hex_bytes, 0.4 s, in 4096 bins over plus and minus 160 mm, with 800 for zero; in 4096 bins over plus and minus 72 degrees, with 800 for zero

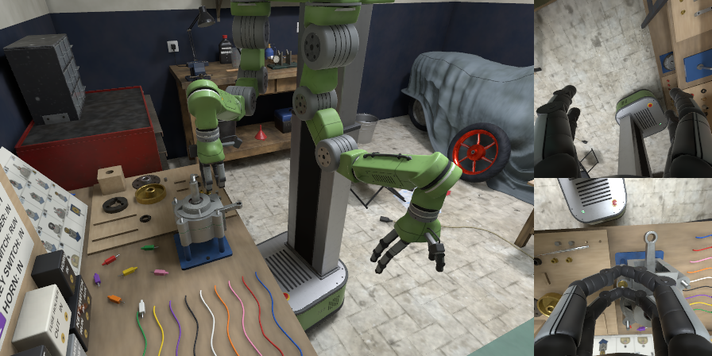R -158 479 742, 0 100 0, 37 0 -93, 0, tips 18 -6 145, 18 4 143, -18 6 143, -18 -7 144. L 340 576 535, 0 100 0, -100 0 -3, 126, tips 18 74 147, 18 -74 147, -18 -74 147, -18 74 147. Base. Camera 645, 0 52 85, 100 1 0

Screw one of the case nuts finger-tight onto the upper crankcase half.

7F584C806802801A2BFA680B7808378008AA84F8008BC86280075F857800800800800800800000800800800800800800800800800800800800800800800
